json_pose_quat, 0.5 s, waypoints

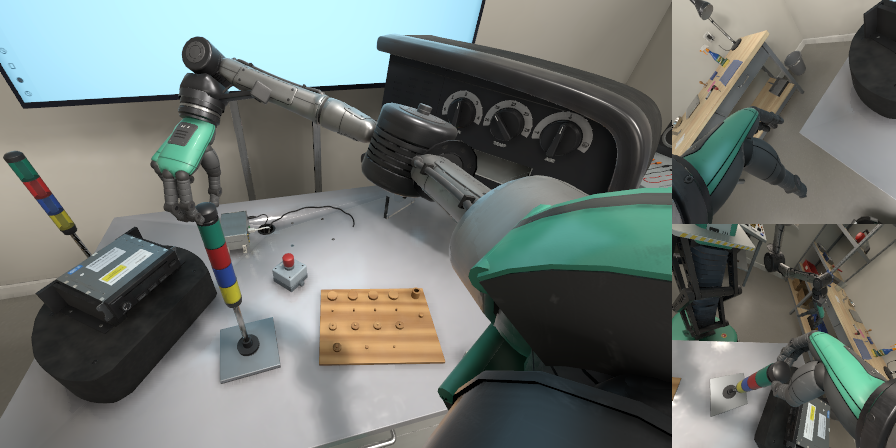R 516 -169 1199, -1 0 -100, -44 90 0, 29, tips 15 26 124, 24 70 125, 7 70 125, -10 43 56, -22 42 51. L 450 280 1017, -1 0 -100, -82 -57 1, 96, tips 15 12 123, 21 -106 124, 4 -106 125, -13 -107 122, -28 -104 102. Base. Head -42 38. Camera 68 -57 1486, 58 -53 -62, -67 -74 1
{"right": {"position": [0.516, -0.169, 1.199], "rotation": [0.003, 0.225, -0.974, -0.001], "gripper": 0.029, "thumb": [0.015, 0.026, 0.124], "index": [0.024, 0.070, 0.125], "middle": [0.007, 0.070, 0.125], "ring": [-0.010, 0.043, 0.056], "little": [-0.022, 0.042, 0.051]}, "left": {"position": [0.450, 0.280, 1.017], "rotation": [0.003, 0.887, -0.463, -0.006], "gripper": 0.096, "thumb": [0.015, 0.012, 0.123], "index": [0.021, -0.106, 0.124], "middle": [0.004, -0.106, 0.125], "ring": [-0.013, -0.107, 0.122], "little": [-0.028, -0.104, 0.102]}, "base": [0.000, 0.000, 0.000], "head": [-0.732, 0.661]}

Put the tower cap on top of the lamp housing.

{"right": {"position": [0.514, -0.169, 1.194], "rotation": [0.004, 0.225, -0.974, -0.001], "gripper": 0.015, "thumb": [0.016, 0.037, 0.121], "index": [0.023, 0.063, 0.123], "middle": [0.006, 0.064, 0.123], "ring": [-0.010, 0.044, 0.055], "little": [-0.021, 0.041, 0.052]}, "left": {"position": [0.449, 0.280, 1.018]}}
